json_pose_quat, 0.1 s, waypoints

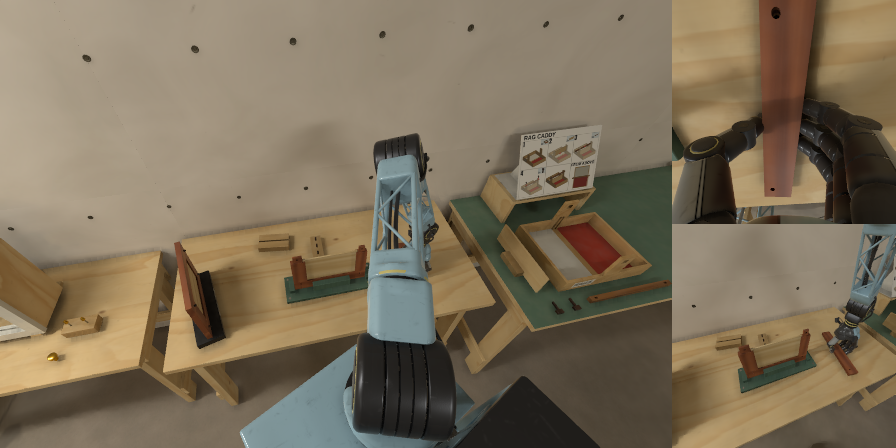R 441 -564 23, -1 0 -100, -53 -85 1, 44, tips 0 -38 176, 30 30 178, 0 29 178, -30 29 178. Camera 4 157 1178, 54 -39 -74, -59 -81 0
{"arm": {"position": [0.441, -0.564, 0.023], "rotation": [0.002, 0.961, -0.275, -0.003], "gripper": 0.044, "thumb": [0.000, -0.038, 0.176], "index": [0.030, 0.030, 0.178], "middle": [0.000, 0.029, 0.178], "ring": [-0.030, 0.029, 0.178]}}

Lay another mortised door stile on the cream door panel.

{"arm": {"position": [0.441, -0.564, 0.043], "rotation": [0.000, 0.961, -0.275, 0.003], "gripper": 0.030, "thumb": [0.000, -0.017, 0.170], "index": [0.030, 0.018, 0.175], "middle": [0.000, 0.017, 0.175], "ring": [-0.030, 0.018, 0.175]}}
